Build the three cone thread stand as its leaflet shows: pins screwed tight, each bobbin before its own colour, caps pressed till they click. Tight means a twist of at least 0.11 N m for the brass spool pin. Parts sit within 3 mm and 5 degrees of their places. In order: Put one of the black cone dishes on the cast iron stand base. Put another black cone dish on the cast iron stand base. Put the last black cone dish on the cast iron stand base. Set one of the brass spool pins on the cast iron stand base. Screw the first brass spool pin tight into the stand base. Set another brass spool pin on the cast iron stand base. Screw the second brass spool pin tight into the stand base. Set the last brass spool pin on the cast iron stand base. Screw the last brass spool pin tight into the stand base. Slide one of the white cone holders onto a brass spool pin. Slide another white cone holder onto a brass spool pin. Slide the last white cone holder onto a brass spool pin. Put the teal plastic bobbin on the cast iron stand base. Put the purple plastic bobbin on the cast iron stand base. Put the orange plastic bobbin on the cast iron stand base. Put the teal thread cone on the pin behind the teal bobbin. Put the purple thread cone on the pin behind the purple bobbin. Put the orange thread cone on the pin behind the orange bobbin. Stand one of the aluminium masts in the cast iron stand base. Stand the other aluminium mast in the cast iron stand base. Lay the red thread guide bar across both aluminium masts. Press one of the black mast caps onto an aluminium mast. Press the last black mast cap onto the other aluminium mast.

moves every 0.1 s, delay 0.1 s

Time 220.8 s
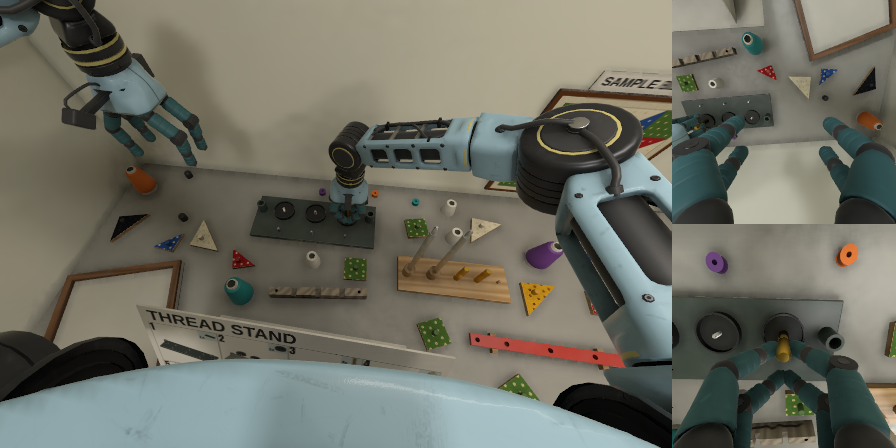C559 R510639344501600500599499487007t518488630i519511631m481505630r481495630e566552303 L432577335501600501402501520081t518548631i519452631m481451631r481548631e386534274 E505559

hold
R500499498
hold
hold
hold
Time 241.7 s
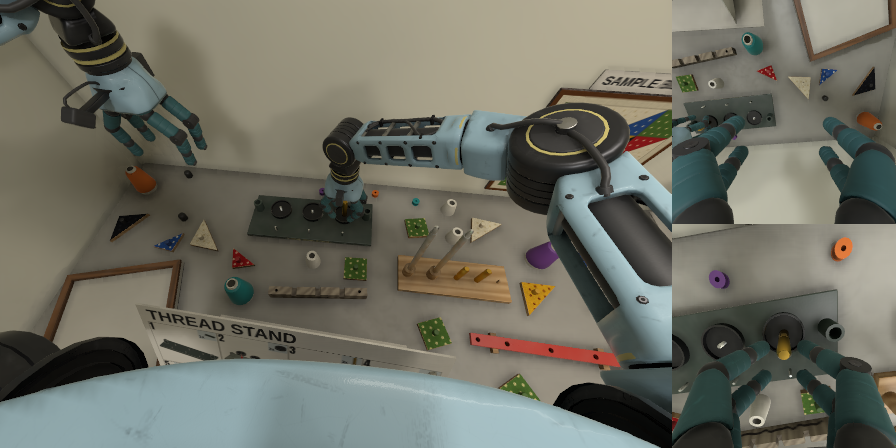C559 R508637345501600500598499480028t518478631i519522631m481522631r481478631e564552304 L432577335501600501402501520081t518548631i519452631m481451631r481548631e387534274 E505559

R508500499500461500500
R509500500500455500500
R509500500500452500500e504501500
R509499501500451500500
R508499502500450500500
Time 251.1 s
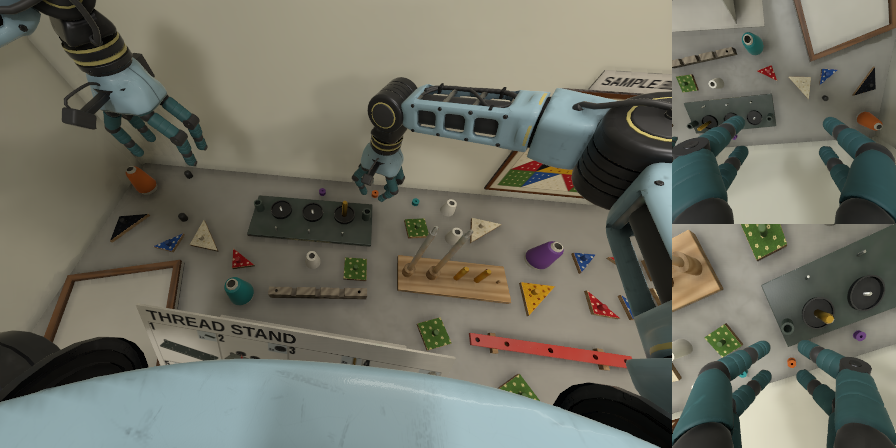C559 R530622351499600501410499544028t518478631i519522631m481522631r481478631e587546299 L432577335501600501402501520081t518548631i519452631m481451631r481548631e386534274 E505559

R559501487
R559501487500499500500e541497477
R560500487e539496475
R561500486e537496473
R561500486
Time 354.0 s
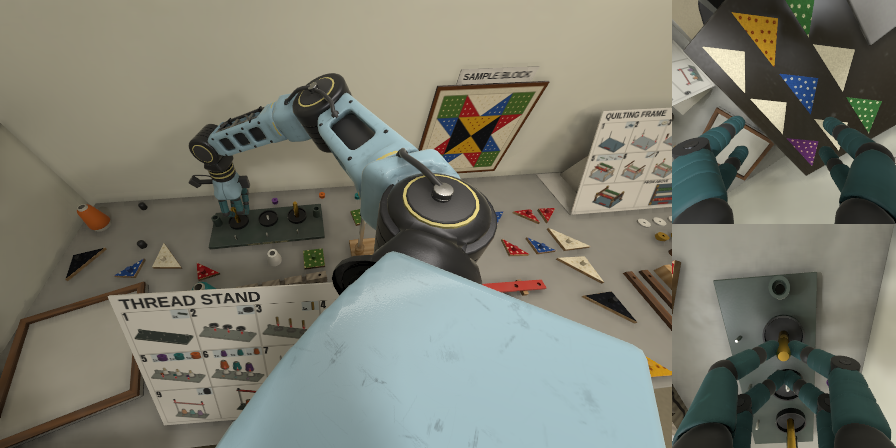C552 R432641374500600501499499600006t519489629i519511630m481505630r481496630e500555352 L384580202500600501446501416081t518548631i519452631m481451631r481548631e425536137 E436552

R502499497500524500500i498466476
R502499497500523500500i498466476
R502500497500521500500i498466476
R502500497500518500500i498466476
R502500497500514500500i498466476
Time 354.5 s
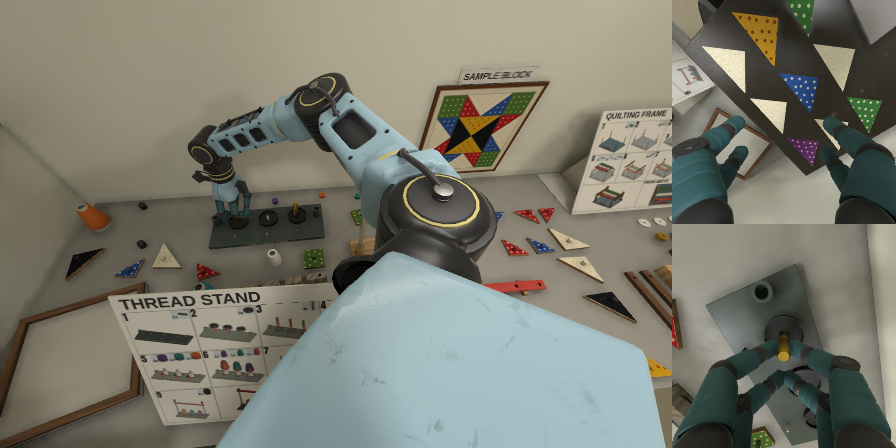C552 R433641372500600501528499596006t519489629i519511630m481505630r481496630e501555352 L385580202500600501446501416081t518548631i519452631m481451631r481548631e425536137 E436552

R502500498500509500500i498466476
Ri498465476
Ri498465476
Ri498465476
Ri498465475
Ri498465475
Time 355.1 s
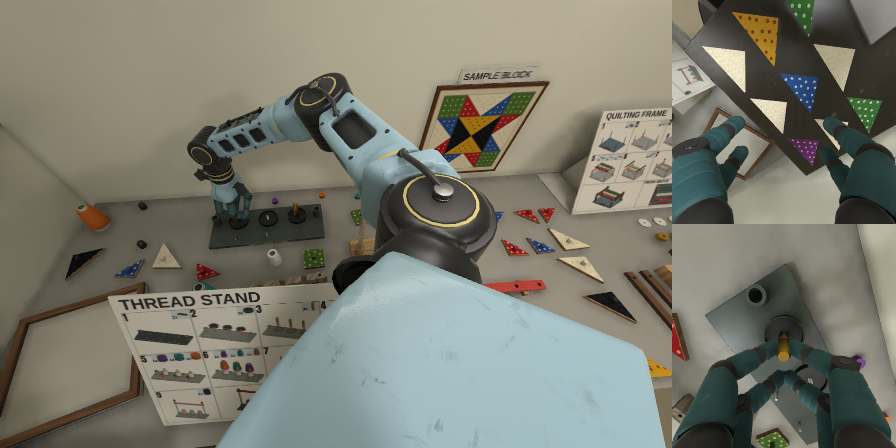C552 R432641372500600501535499593007t519488630i519511630m481505630r481495630e501555352 L385580202500600501446501416081t518548631i519452631m481451631r481548631e425536137 E436552

Rt500517492i499472483m500472481r500528481
Rt500506498i499490496m500490495r500510495
Rt500499500i500501500m500501500r500499500
Rt500497500i500503500m500503500r500497500
Rt500495500i500504500m500505500r500495500
Rt500492500i500507500m500511500r500488500
Rt500493501m500511500
Rt500498501i500503501
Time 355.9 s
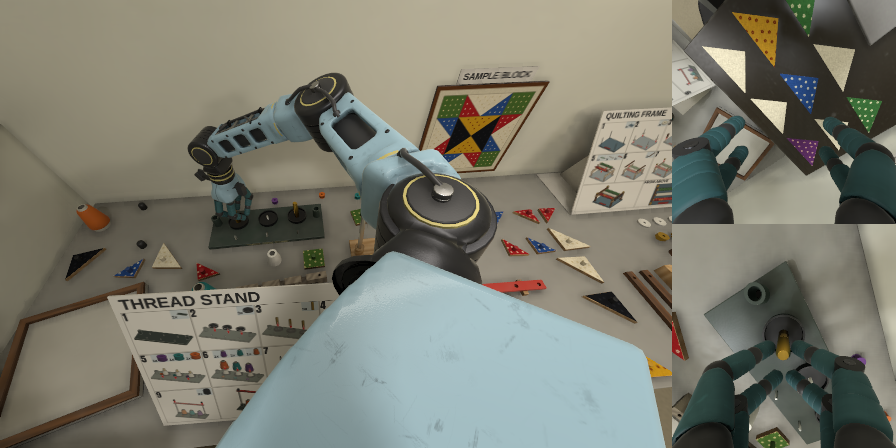C552 R433641372500600501536499593021t519481630i519518630m481513631r481487631e501555352 L384580202500600501446501416081t518548631i519452631m481451631r481548631e424536137 E436552

Rt500499501i500503501m500507500r500493500
hold
Rt500499500r500497500
hold
hold
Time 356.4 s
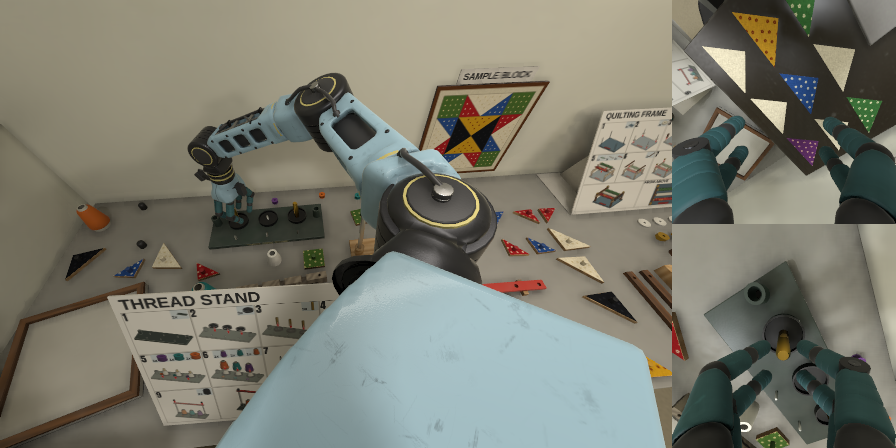C552 R433641372500600501536499593027t519478631i519521631m481522631r481478631e501555352 L384580202500600501446501416081t518548631i519452631m481451631r481548631e424536137 E436552

hold
Rt500505500i500495500m500496500r500505500
R501499499
Ri500495500m500496500r500505500
Rt500505500i500495500m500496500r500505500
R501499499i500495500m500496500r500505500
Rt500505500i500495500m500496500r500505500
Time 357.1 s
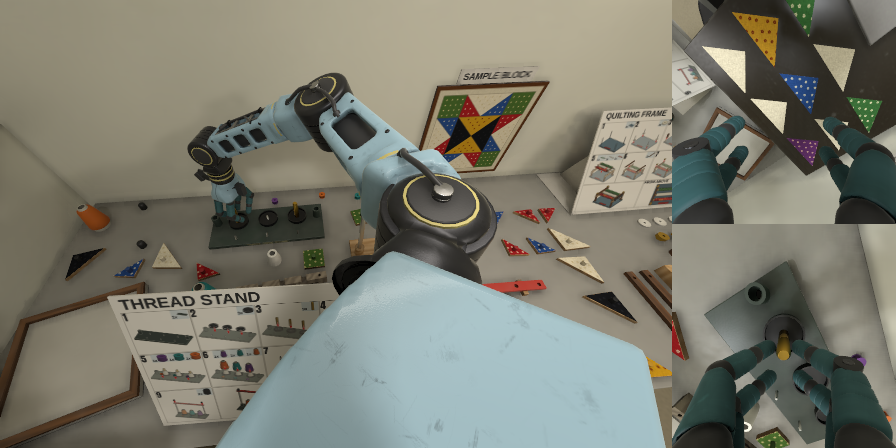C552 R433641372500600501536499593013t519486631i519515631m481516631r481485631e501555352 L384580202500600501446501416081t518548631i519452631m481451631r481548631e424536137 E436552

Rt500501500i500495500m500496500r500505500
Rt500499500i500500499m500496500r500505500
Ri500500499m500496500r500505500
Rm500496500r500505500
Rm500496500r500505500
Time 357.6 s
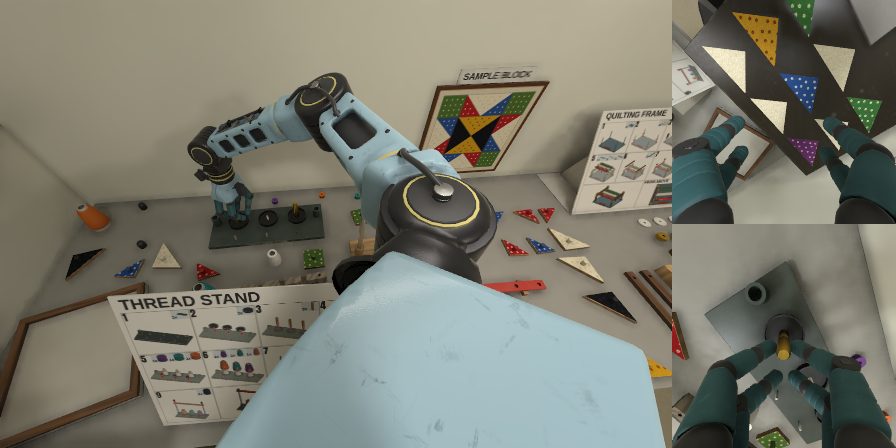C552 R433641372500600501536499593013t519485631i519514631m481511631r481492631e501555352 L384580202500600501446501416081t518548631i519452631m481451631r481548631e424536137 E436552

Rm500496500
Rm500496500
Rm500495500
Rt500505498i500492497m500493497r500508496
Rt500515493i500477489m500479488r500523487
Rt500523487i500466478m500468476r500534474
R501499499500502500500t500525486i500464475m500465473r500536471
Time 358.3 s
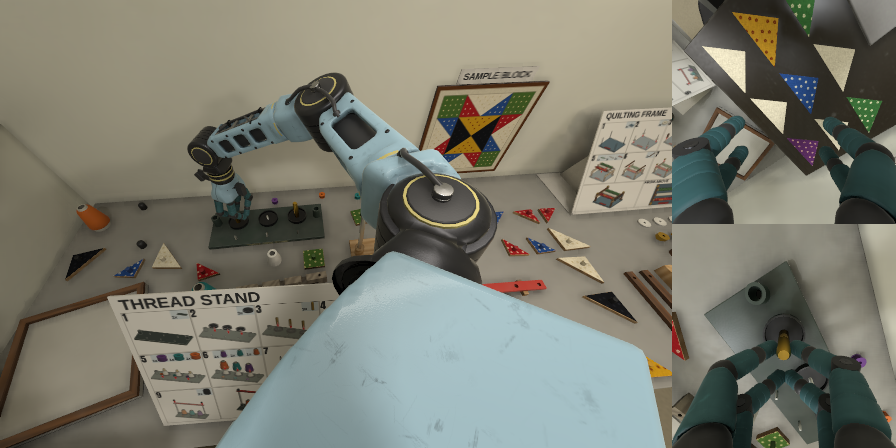C552 R433641372500600501536499593008t519488630i519512630m481506630r481496631e501555352 L384580202500600501446501416081t518548631i519452631m481451631r481548631e425536137 E436552

R501499498500505500500
R500498497500510500500m500466474e496498499
R500498497500515500500e496496498
R499498497500518501500t500523488
R499498497500521501500
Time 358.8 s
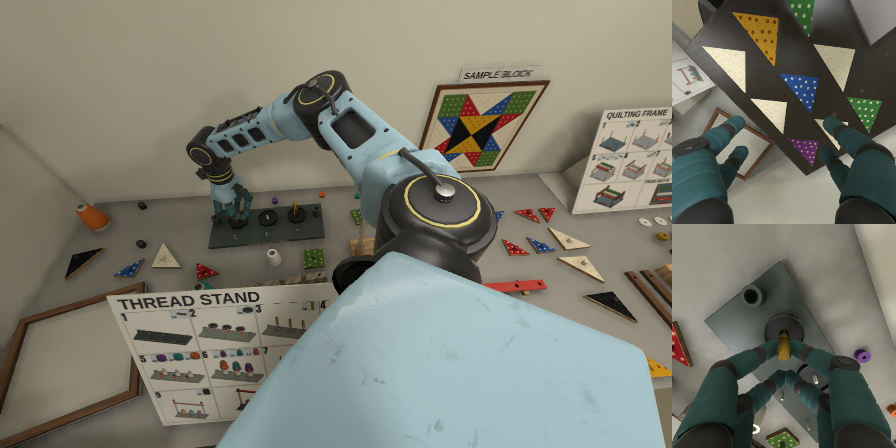C552 R433642371500600501548499588007t519489629i519512630m481506630r481496631e500555351 L384580202500600501446501416081t518548631i519452631m481451631r481548631e425536137 E436552

R499498496500521501500
R499499496500520500500
R499499497500517500500
R500499497500514500500
R500499498501510500500
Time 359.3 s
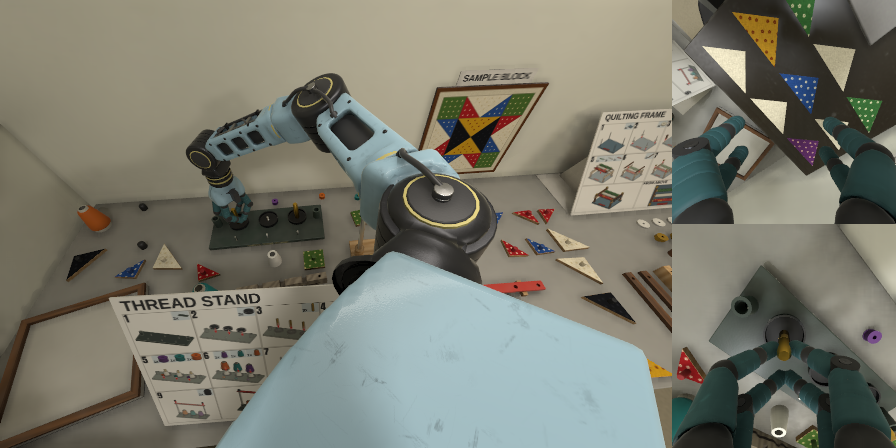C552 R432642370500600501568499573007t518489630i519512630m481506630r481496631e499556351 L384581202500600501446501416081t518548631i519452631m481451631r481548631e425536137 E436552

hold
R501499499500503500500
R501499499
hold
hold
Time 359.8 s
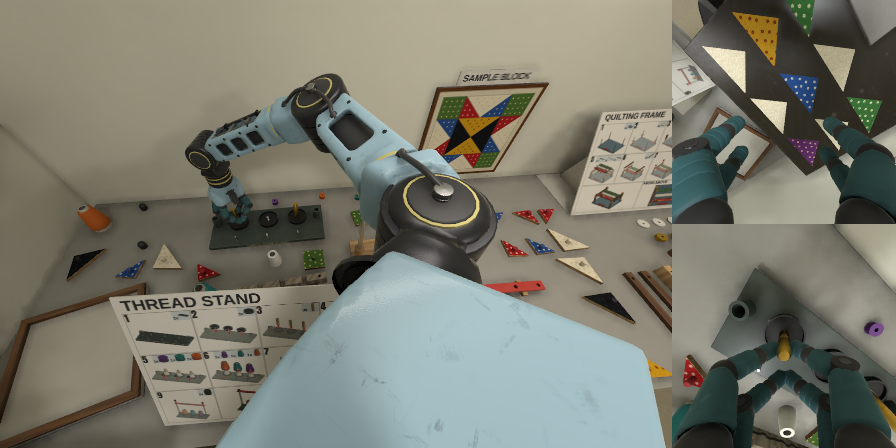C552 R432642370500600501571499570007t518489630i519512630m481506630r481496631e499556351 L384581202500600501446501416081t518548631i519452631m481451631r481548631e425536137 E436552

R500499498500504500500
R500499498500508500500
R499499498500513500500
R499499497500517500500
R498500497500520500500
R498500497500522500500
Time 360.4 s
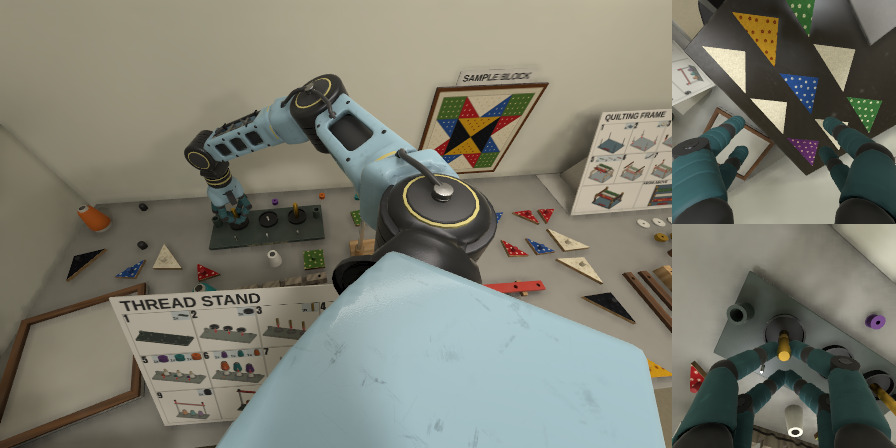C552 R431642370501600501580499560007t518489630i519512630m481506630r481496631e499556351 L384581202500600501446501416081t518548631i519452631m481451631r481548631e425536137 E436552

R498500498500521501500
R498499498500520501500
R498499498500516500500
R499500498500513500500
Rt502522488i499464475
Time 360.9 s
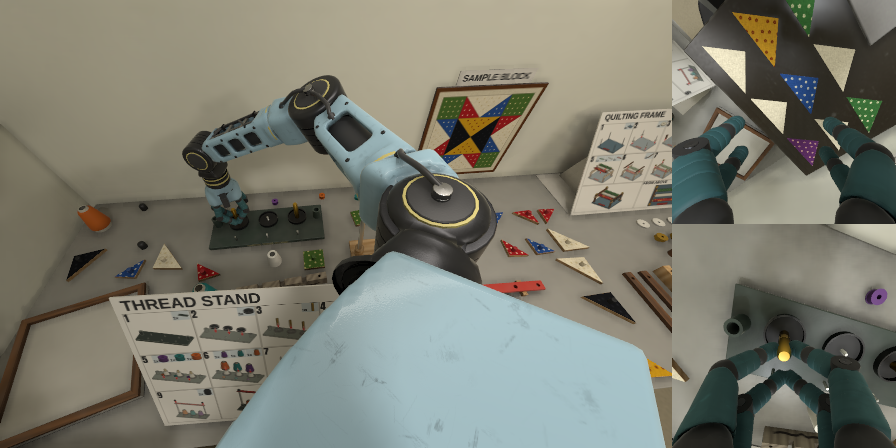C552 R430643369501600501592499538007t517489629i519512630m481506630r481496631e498556351 L384581202500600501446501416081t518548631i519452631m481451631r481548631e424536137 E436552

R500500498500505500500i499464475
Ri498464475
Ri498464475
Ri498464475
Ri498464475
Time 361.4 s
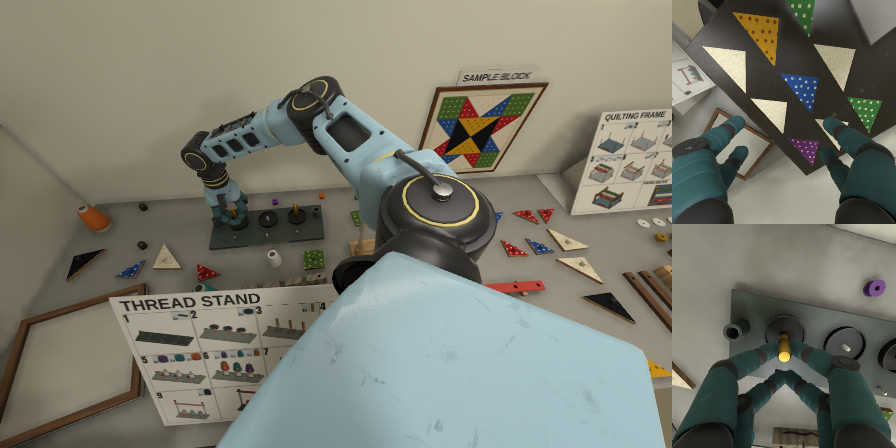C552 R430643369501600501594499533007t518489630i519512630m481506630r481496631e498556350 L384581202500600501446500416081t518548631i519452631m481451631r481548631e424536137 E436552

Rt501517492i498471483m500473482r500528481
Rt500506498i499489496m500490495r500511495
Rt500499500i500501500m500501500r500499500
Rt500497500i500503500m500503500r500497500
Rt500495500i500504500m500504500r500495500
Rt501491501i500507500m500510500r500487500
R501499500t501494501i500508500m500510500
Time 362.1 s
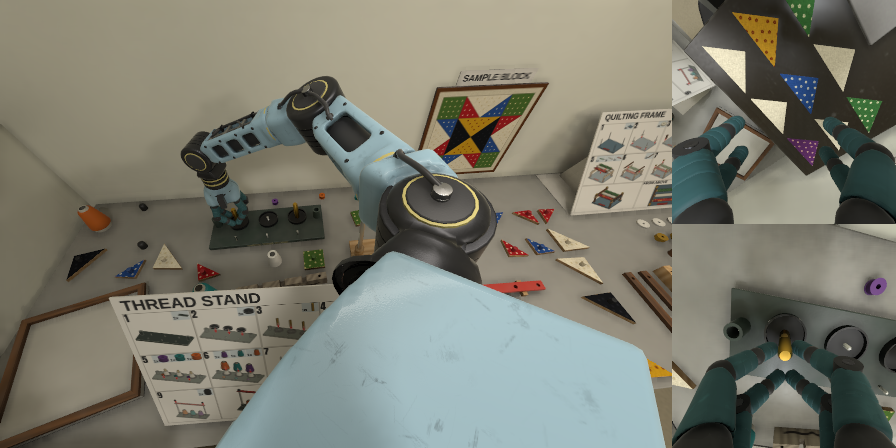C552 R430643369501600501595499533016t517484630i519516631m481510631r481492631e498556351 L384581202500600501446501416081t518548631i519452631m481451631r481548631e425536137 E436552

Rt501498501i500503500
Rt500498500i500502500m500506500r500493500
Rm500504500
hold
hold
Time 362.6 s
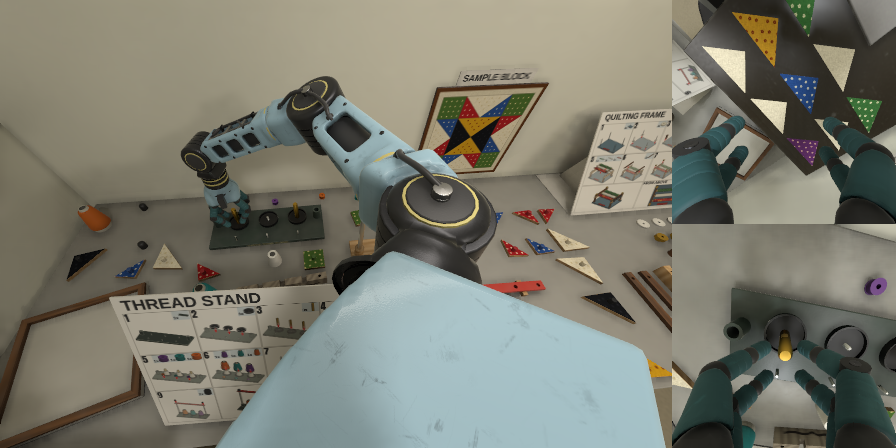C552 R430643369501600500595499533027t518478631i519522631m481521631r481479631e498556350 L384581202500600501446501416081t518548631i519452631m481451631r481548631e425536137 E436552

hold
R501492500e503501502 Le499505502
R501484500
R502472500
R504462500
R509460500500497500500
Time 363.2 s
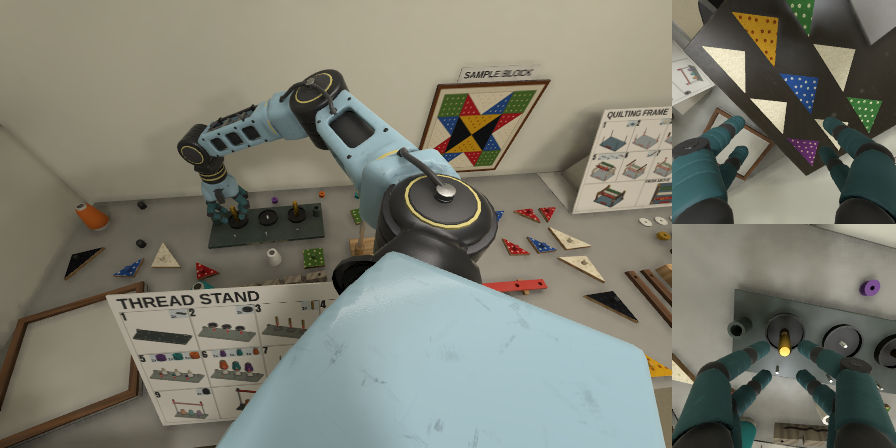C552 R430635369500600501595499533028t518478631i519522631m481521631r481478631e500552352 L384579202500600501446501416081t518548631i519452631m481451631r481548631e425536137 E436552

R515463501500494500500
R522472502500488500500
R527480504500482500500
R532488505500478500500
R536494506499476499500
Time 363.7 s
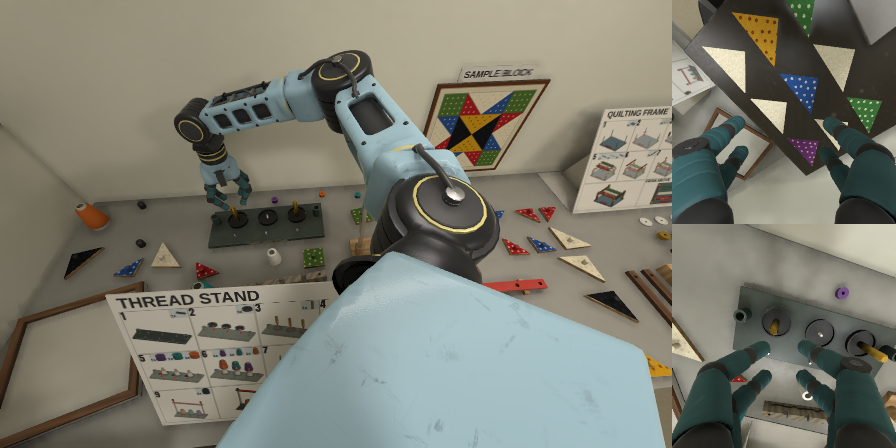C552 R437624370500600501589500545028t518478631i519522631m481521631r481478631e511548355 L384579202500600501446501416081t518548631i519452631m481451631r481548631e424536137 E436552

R538496506500476499500
R539498506500476499500
R540498507500476499500
R541498508500475499500
R541498508499475500500
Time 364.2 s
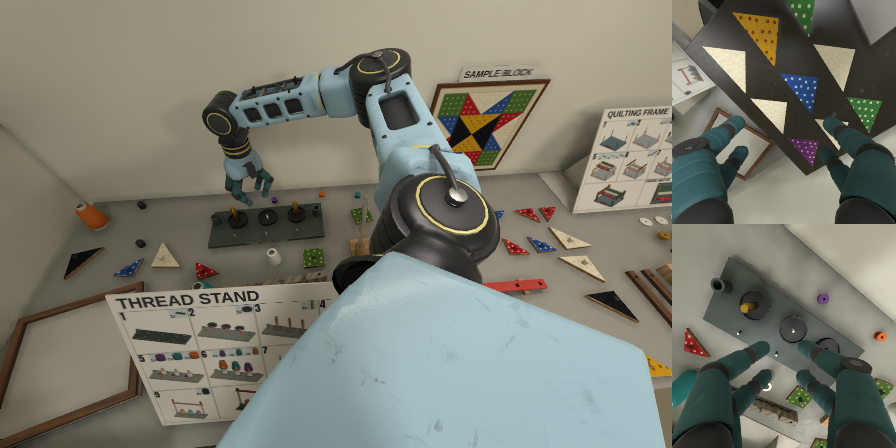C552 R451622373500600502570499571028t518478631i519522631m481521631r481478631e525548357 L384579202500600501446501416081t518548631i519452631m481451631r481548631e424536137 E436552

R540497507499475500500
R539497506499476500500
R538497505500476499500
R539498505500476499500
R539499505500476499500
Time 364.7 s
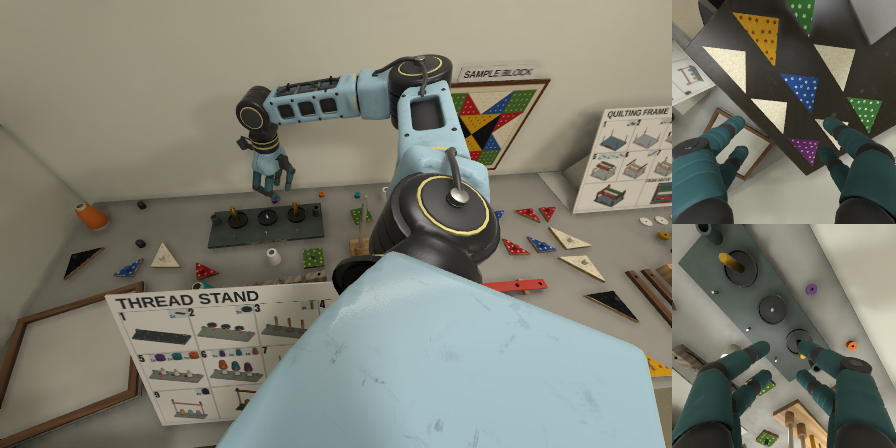C552 R465621376499600501543499590028t518478631i519522631m481521631r481478631e539550355 L384579202500600501446501416081t518548631i519452631m481451631r481548631e424536137 E436552

R539499506500476500500
R540499506500476500500
R541498506500476500500
R543498505500475499500
R547498505500475499500e535509482
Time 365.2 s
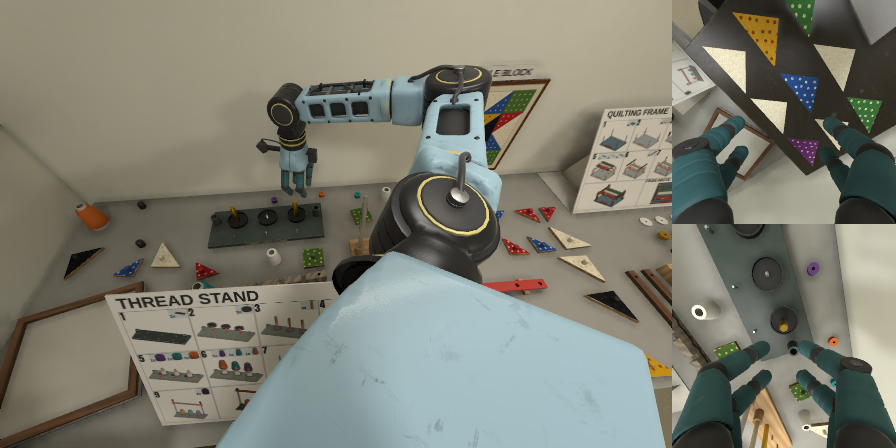C552 R480621379499600501512499599028t518478631i519522631m481521631r481478631e553552351 L384579202500600501446501416081t518548631i519452631m481451631r481548631e424536137 E436552

R550498504500475499500e536511479
R553499503500476500500
R553500502500476500500
R553501501500476499500
R552500501500476499500
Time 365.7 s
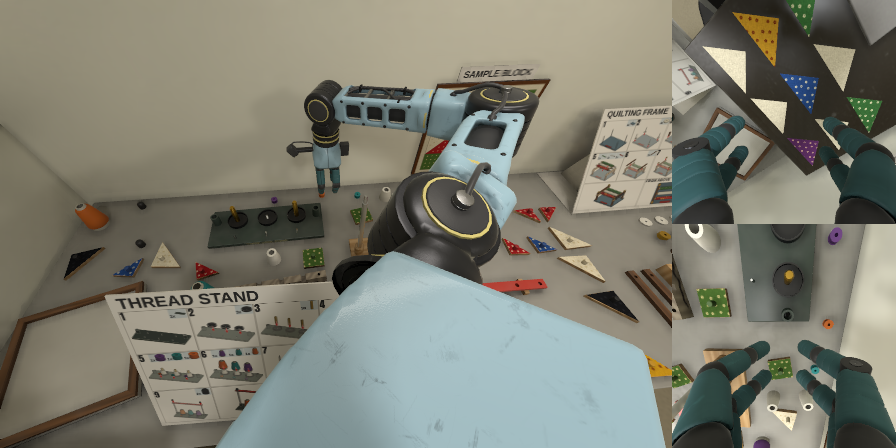C552 R499621381498600501479499598028t518478631i519522631m481521631r481478631e568556342 L384579202500600501446501416081t518548631i519452631m481451631r481548631e424536137 E436552

R552499501500476499500e528507472
R553499501500476499500e527507471
R554500501500475499500
R555501501500475499500
R555500502500475499500
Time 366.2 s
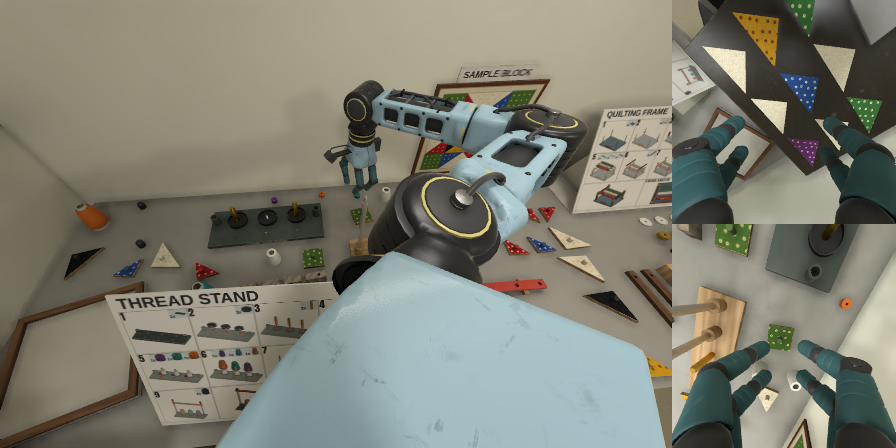C552 R519621382499600501449499586028t518478631i519522631m481521631r481478631e579558331 L384579202500600501446501416081t518548631i519452631m481451631r481548631e424536138 E436552

R554500502500476499500
R554499501500476500500e516500473
R553500499500476500500e515501473
R549500492500479500500e515501470
R545501484500483499500e515499468
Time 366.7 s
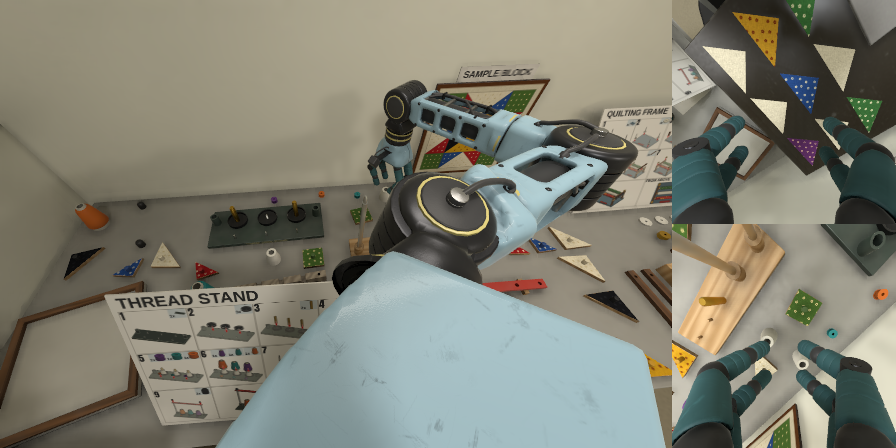C552 R539621383498600500424498565028t518478631i519522631m481521631r481478631e586558320 L384579203500600501446501416081t518548631i519452631m481451631r481548631e424536138 E436552

R538502471500489499500e516498461
R531505460e516488458
R521507454e513458463 Le500502499
R513509452e503418479
R502511454e492407495
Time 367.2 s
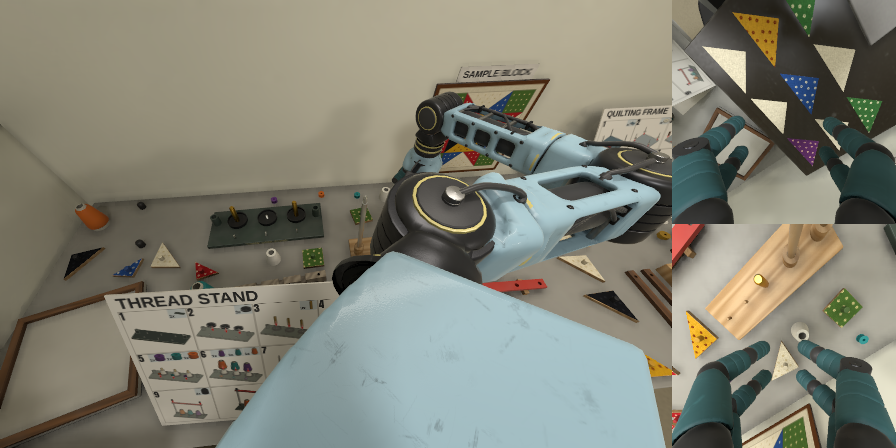C552 R552623371499600501416499555028t518478631i519522631m481522631r481478631e591548306 L384579202500600501446500416081t518548631i519452631m481451631r481548631e423536138 E436552

R492516456e485420505
R487520463e483447512
R487524471e484468517
R492524481e487482520
R496522488e489490520
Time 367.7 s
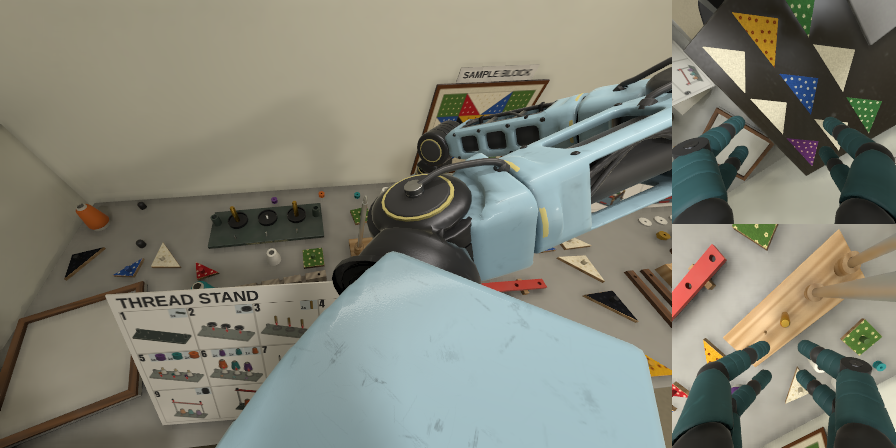C552 R550630357500600501416499555028t518478631i519522631m481522631r481478631e586526310 L384579203500600501446501416081t518548631i519452631m481451631r481548631e424536138 E436552

R499516494e493495515
hold
hold
hold
hold
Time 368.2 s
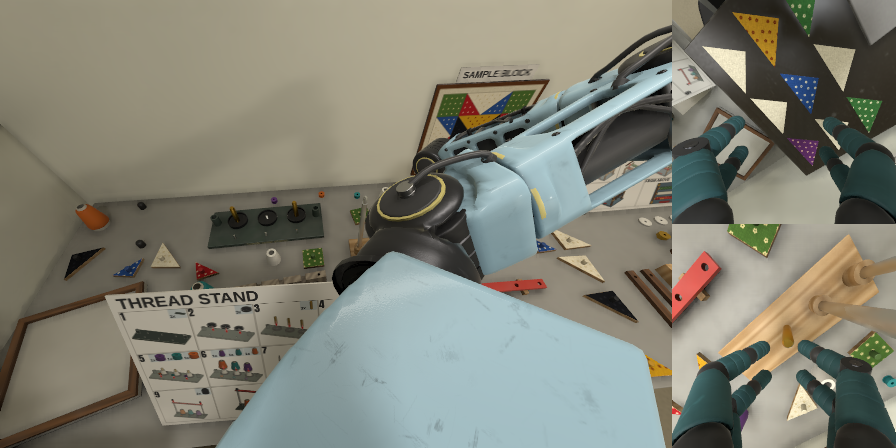C552 R549635355499600500416499555028t518478631i519522631m481522631r481478631e584525314 L384579202500600501446501416081t518548631i519452631m481451631r481548631e423536138 E436552

hold
hold
R500500500
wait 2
R499501500
R498503501i500499500r500502499
R498506501t500503500i500494499m500494499r500507498
R497508502t500499500i500499500m500500501r500501500
R498509501t500500501m500501500r500499500
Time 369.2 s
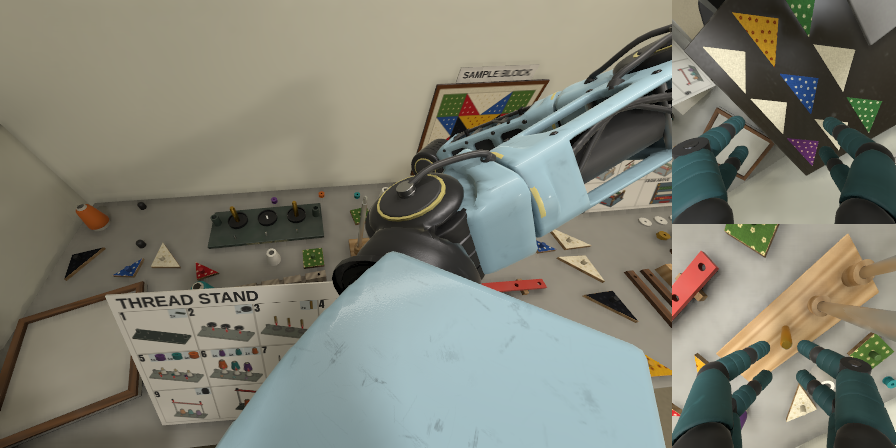C552 R549636355499600500416499555024t518479631i519520631m481519631r481481630e584526315 L384579202500600501446501416081t518548631i519452631m481451631r481548631e423536138 E436552

R498510501m500502501
R499510500m500501500
R500509500
R501508499
R500506499
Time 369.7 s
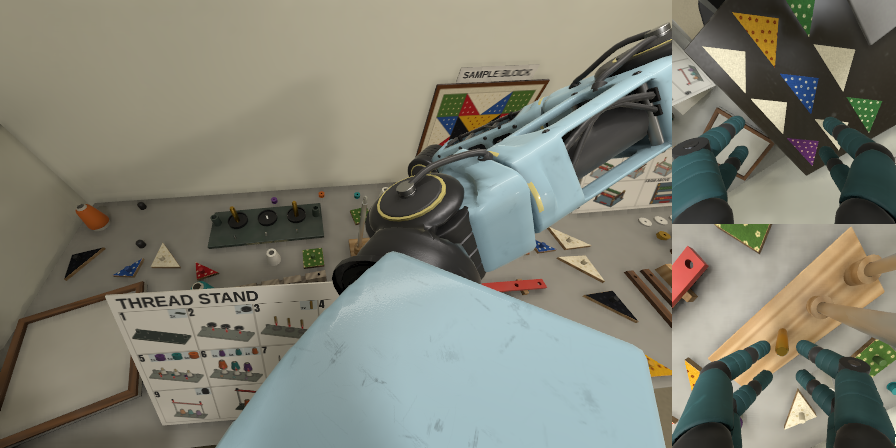C552 R548640356499600500416499555026t518478632i519521631m481521631r481479631e583528318 L384579202500600501446501416081t518548631i519452631m481451631r481548631e423536138 E436552

hold
hold
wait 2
R502500499t500503499i500498500m500497499r500502500
R503500499t500507498i500491498m500491498r500508498
Rt500503499i500497499m500497499r500502499
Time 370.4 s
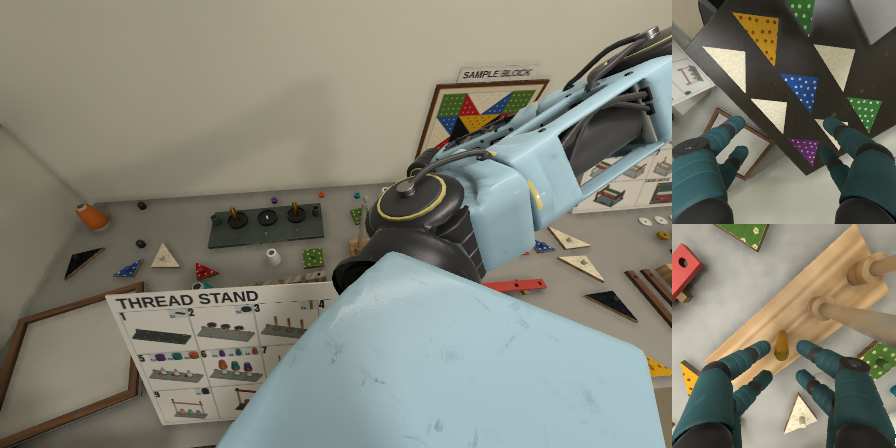C552 R548642356499600500416499555024t518480631i519520631m481520631r481480631e583528319 L384579202500600501446501416081t518548631i519452631m481451631r481548631e423536138 E436552

Rt500506498i500492497m500492497r500508497
Rt500498501i500503501m500503501r500497501
Rt500502501i500499502m500499502r500501502
Rt500502501i500499502
Rt500504500i500497501m500497501r500503501
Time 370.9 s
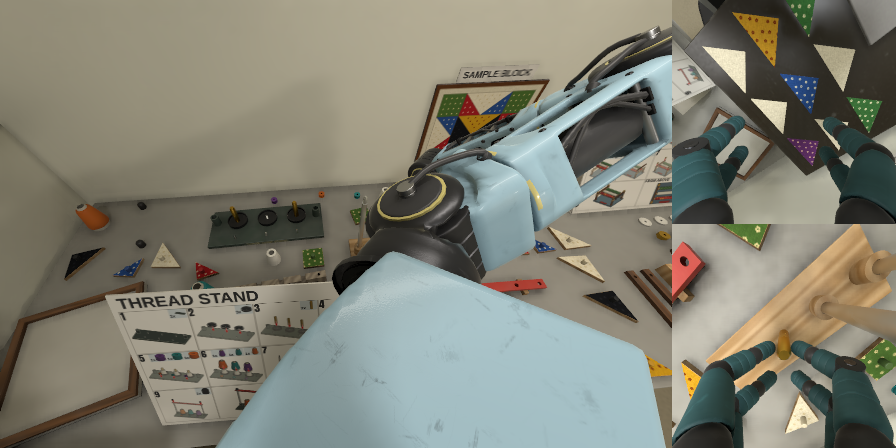C552 R548642356499600500416499555015t518484631i519516631m481516631r481484631e583528319 L384579202500600501446501416081t518548631i519452631m481451631r481548631e423536138 E436552

Rt500504500i500495500m500495500r500504500
Rt501500500i500499500m500494500r500505500
Rm500495500r500505500
Rt500499500m500495500r500505500
Rm500495500r500505500
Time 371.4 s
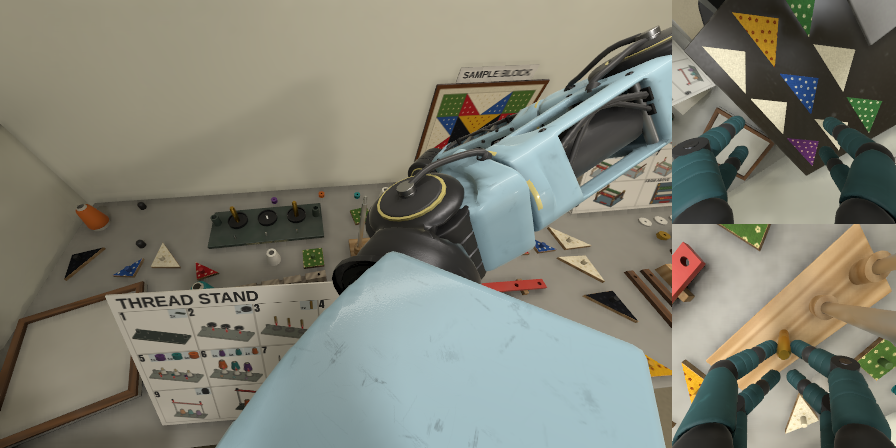C552 R548642356499600500416499555012t519486631i519514632m481509631r481490631e583528319 L384579202500600501446501416081t518548631i519452631m481451631r481548631e423536138 E436552

Rr500505500
Rt500503499i500494498m500496498r500504498
Rt500510496i500484493m500486492r500514493
Rt500517492i500474487m500476485r500523486
Rt500519491i500473485m500474483r500525484
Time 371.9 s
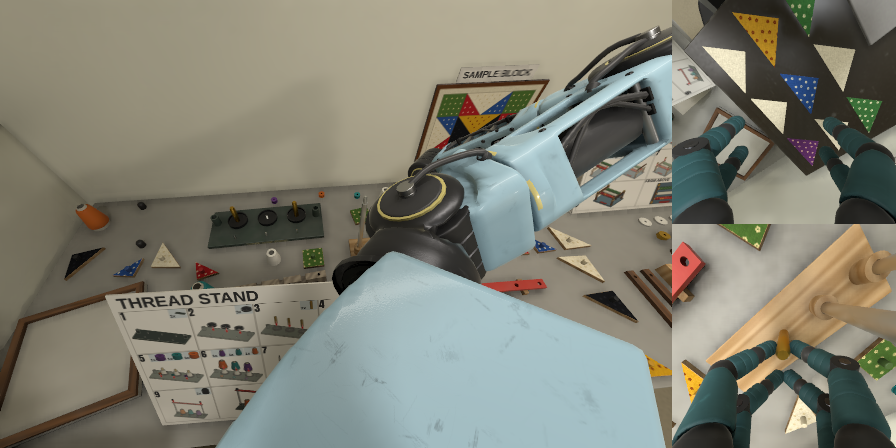C552 R548642356499600500416499555009t518487631i519512631m481505630r481494630e583528319 L384579202500600501446501416081t518548631i519452631m481451631r481548631e423536138 E436552

Ri500473485r500525484
R501498499
R501496500t500517492
R501494499
R501492499
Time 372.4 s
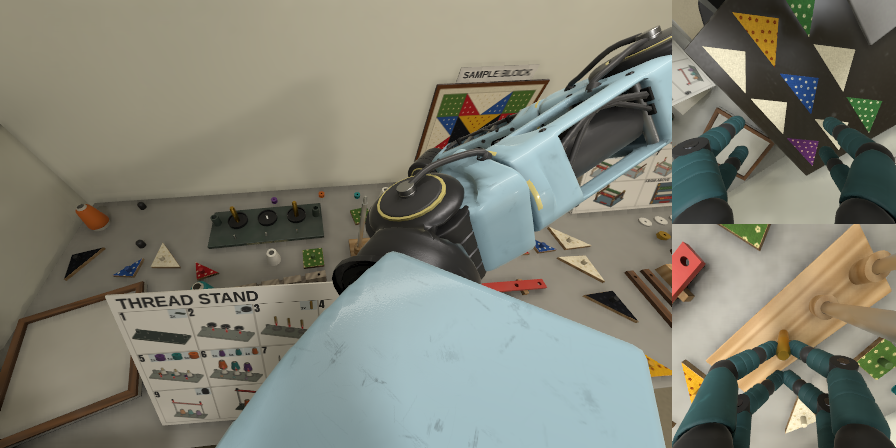C552 R549641356499600500416499555007t518488630i519511631m481504630r481494630e583528318 L384579202500600501446501416081t518548631i519452631m481451631r481548631e423536138 E436552

R501490499
R500489500
R500489500
R500489499
R500490499
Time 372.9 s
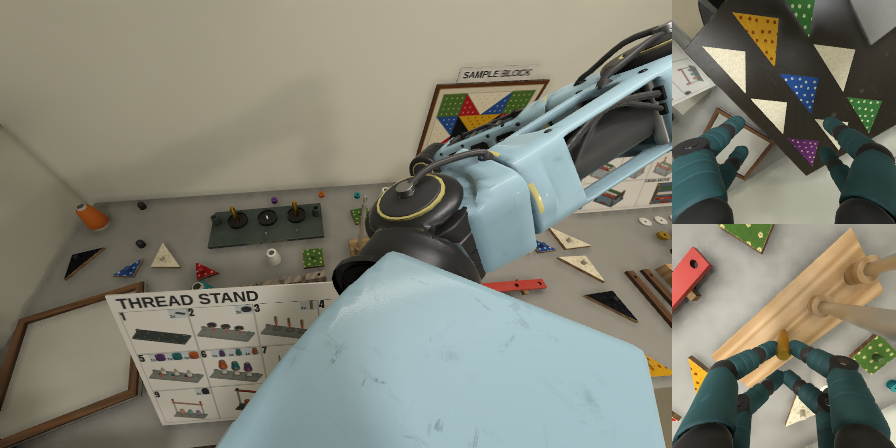C552 R549638356499600500416499555007t518488630i519511631m481504630r481494630e583526316 L384579202500600501446501416081t518548631i519452631m481451631r481548631e423536138 E436552

R501491499
R501493500
R501495500
hold
hold
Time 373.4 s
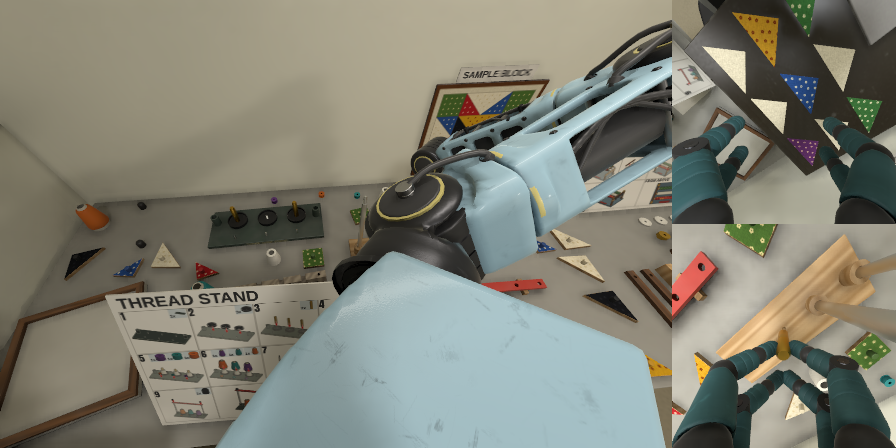C552 R549635356499600500416499555007t518488630i519511631m481504630r481494630e583525315 L384579202500600501446501416081t518548631i519452631m481451631r481548631e423536138 E436552

hold
R504495504
R508490509
R514484516e504501491
R517480522
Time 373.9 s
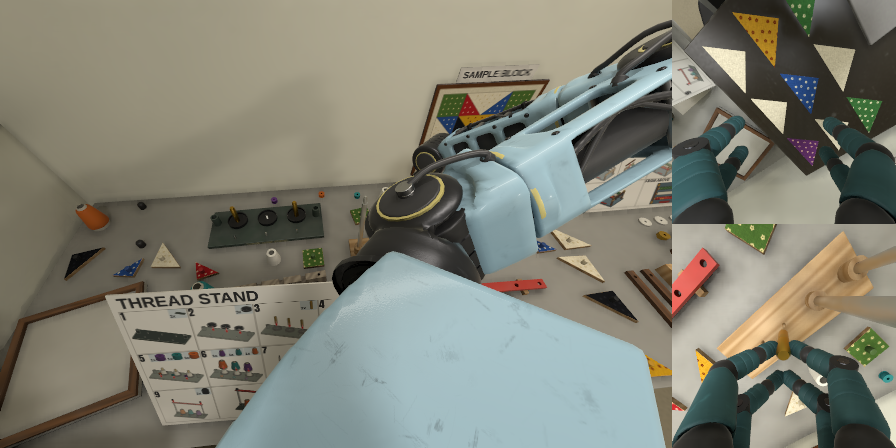C552 R550632358499600500416499555007t518488630i519511631m481504630r481494630e584524313 L384579202500600501446501416081t518548631i519452631m481451631r481548631e423536138 E436552

R516477529500497500500
R511476535500493500500
R503478540500486500500
R495482543501481500500
R488485542501478500500
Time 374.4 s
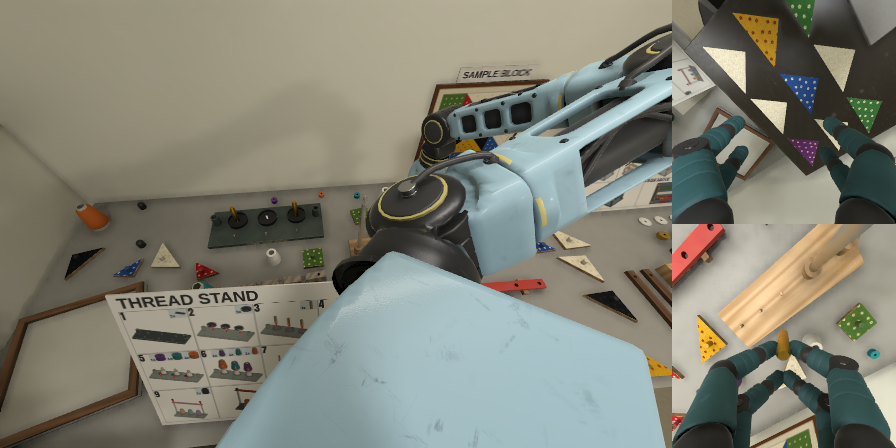C552 R553624371499600500411499545007t518488630i519511631m481504630r481494630e584527315 L384579202500600501446501416081t518548631i519452631m481451631r481548631e423536138 E436552

R482487539501477500500
R478489531500476500500
R474491523500476500500
R471494513501476500500
R468496506501476500500
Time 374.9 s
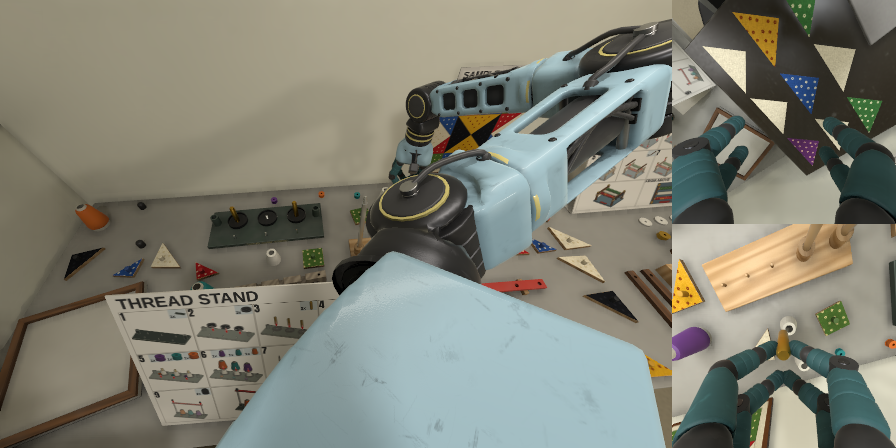C552 R545620383499600499401499515007t518488630i519511631m481504630r481494630e580531324 L384579202500600501446500416081t518548631i519452631m481451631r481548631e423536138 E436552

R467498501501475500500
R466498499500475500500
R465499499500476501500
R465499499500476501500
R464499498501476501500
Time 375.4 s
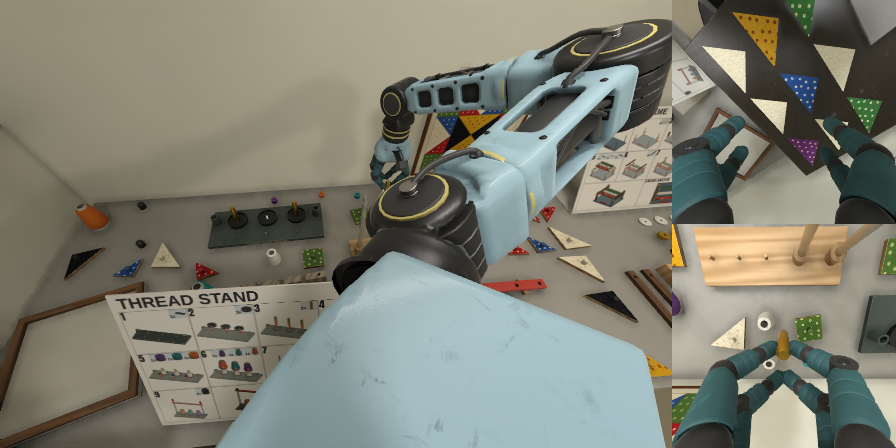C552 R532620383499600499402499482007t518488630i519511631m481504630r481494630e577533330 L384579202500600501446500416081t518548631i519452631m481451631r481548631e424536138 E436552

R464499497501476500500
R464499497501476500500
R464500497500476500500
R465500498500476500500
R465501499500476501500
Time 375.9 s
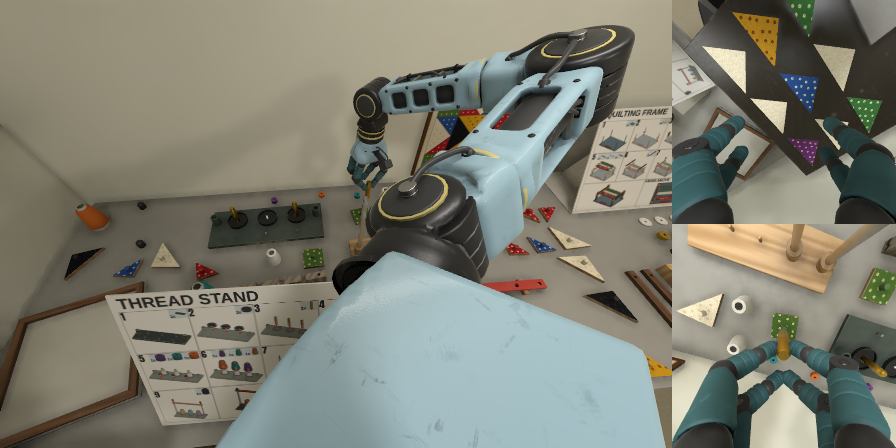C552 R518620382500600500413500451007t518488630i519511631m481504630r481494630e572536336 L384579202500600501446500416081t518548631i519452631m481451631r481548631e424536138 E436552

R464500499500476501500
R464499498500476501500
R463498497500475500500
R463498496500475500500
R464498495500475500500
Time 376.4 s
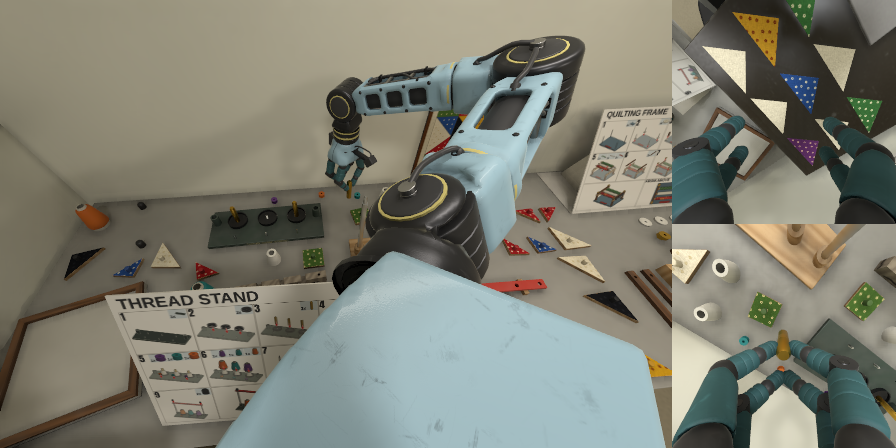C552 R504620381500600499433499426007t518488630i519511631m481504630r481494630e565540343 L384579202500600501446500416081t518548631i519452631m481451631r481548631e424536137 E436552

R466499495500476501500
R469499495501476501500
R471500495501476501500
R473500495501476500500
R474500495500476500500
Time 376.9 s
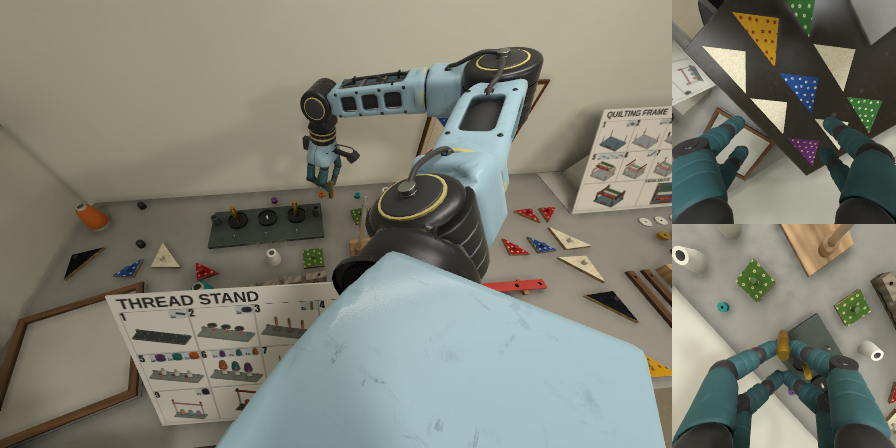C552 R492620379500600499461499408007t518488630i519511631m481504630r481494630e559545348 L384579202500600501446500416081t518548631i519452631m481451631r481548631e424536137 E436552

R474500494500476500500
R474500494500476500500
R474501494500476500500
R473501494500476500500
R473501494500476500500
